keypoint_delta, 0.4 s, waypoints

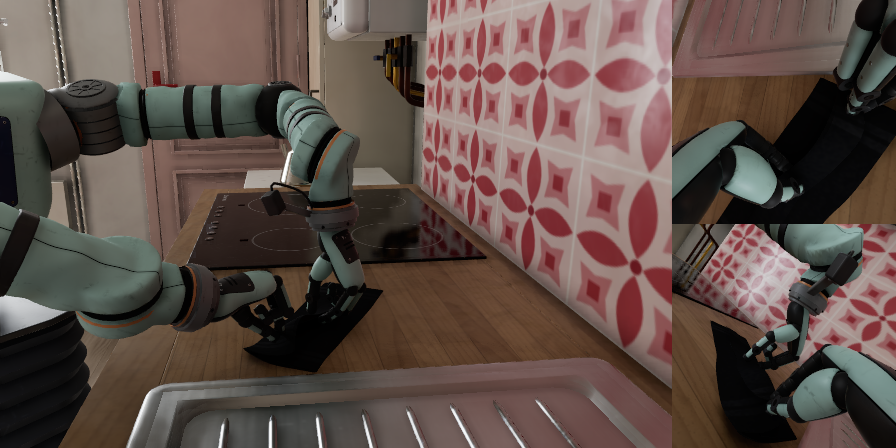R -70 288 585, 33 86 39, 76 -48 43, 0, tips 13 34 105, 14 44 106, 5 37 54. L -24 302 666, -44 86 25, -75 -50 42, 0, tips 13 -30 105, 13 -49 106, 5 -36 61. Camera 323, 0 27 96, 100 0 0

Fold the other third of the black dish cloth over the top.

R507497499487504500489506498t502516494i503485494m500501498 L487483509519512495535515483t500508500i500492500m500500501
